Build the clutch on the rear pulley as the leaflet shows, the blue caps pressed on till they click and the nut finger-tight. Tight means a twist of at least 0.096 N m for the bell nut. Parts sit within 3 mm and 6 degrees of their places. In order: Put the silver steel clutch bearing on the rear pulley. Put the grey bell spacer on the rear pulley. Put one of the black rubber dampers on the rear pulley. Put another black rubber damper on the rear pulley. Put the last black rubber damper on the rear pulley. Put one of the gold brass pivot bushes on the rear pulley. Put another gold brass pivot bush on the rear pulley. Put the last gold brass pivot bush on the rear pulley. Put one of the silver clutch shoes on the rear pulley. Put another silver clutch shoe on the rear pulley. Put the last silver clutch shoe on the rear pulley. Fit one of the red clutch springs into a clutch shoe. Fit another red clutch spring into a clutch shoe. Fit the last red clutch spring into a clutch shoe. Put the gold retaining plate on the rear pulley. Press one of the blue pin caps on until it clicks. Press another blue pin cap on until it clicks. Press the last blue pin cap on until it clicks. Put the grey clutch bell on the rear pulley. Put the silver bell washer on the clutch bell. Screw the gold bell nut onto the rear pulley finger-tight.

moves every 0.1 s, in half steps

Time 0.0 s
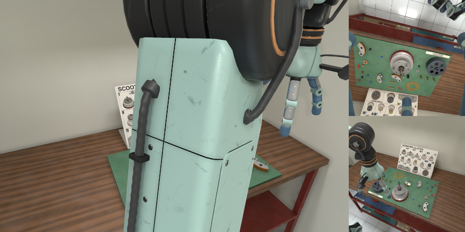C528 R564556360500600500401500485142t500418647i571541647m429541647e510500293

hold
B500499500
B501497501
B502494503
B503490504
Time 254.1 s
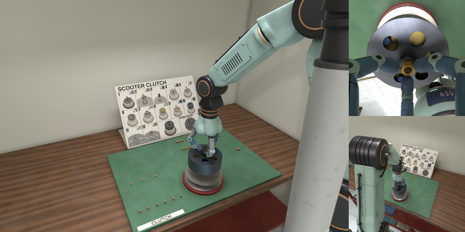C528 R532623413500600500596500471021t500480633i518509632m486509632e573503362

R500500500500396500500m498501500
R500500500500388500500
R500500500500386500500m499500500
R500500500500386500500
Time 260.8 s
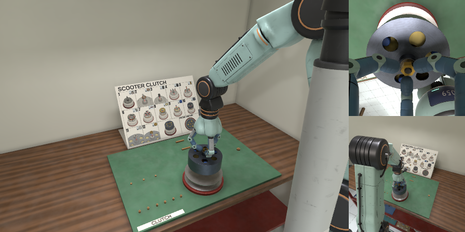C528 R532624412500600500593500464020t500481632i517509632m486508632e573504362

R500500500500474500500
R501500501500428500500
R501500501500396500500i500500499
R500500500500388500500
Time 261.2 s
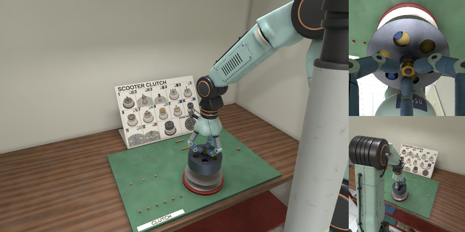C528 R532624413500600500598500521021t500481632i517509632m485508632e573504362

R499500499500388500500
R500500497500386500500
R501500499500386500500
R500500500500386500500
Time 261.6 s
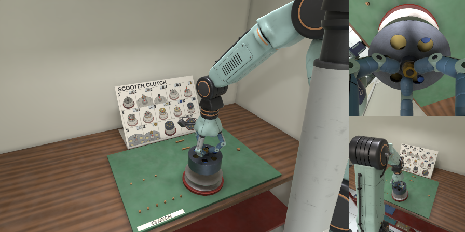C528 R532624412500600500547500588021t500481632i517509632m485508632e573504362

R500500500500386500500
R500500500500388500500i499499500
R501500501500386500500
R500500503500386500500
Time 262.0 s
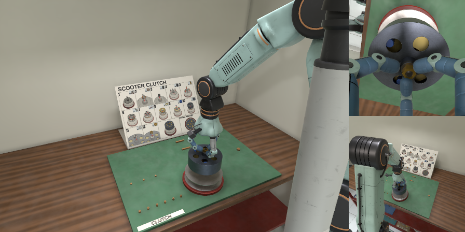C528 R532624412500600500463500593021t500481632i517509632m484508632e573504362

R499500501500386500500m502500500
R500500500500386500500
R500500500500388500500
R499500499500386500500m503501499
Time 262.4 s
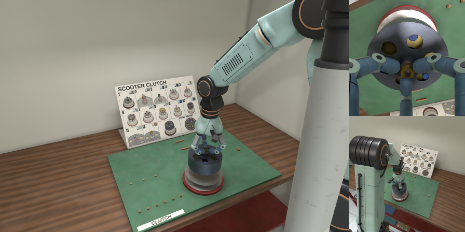C528 R532624413500600500405500531021t500481632i516508632m484508632e573503362

R499500499500384500500
R499500499500386500500
R500500500500388500500m503500499
R500500500500386500500m503499498
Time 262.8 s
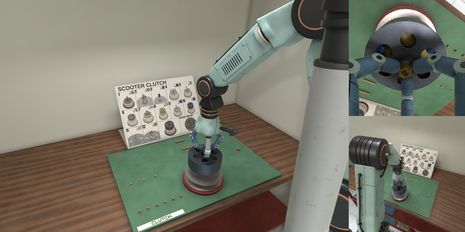C528 R532624413500600500410500457020t500481632i516508632m485509632e573504362

R500500500501386499500
R500500500501386499500m501499499
R500500500500384500500
R499502499500386500500
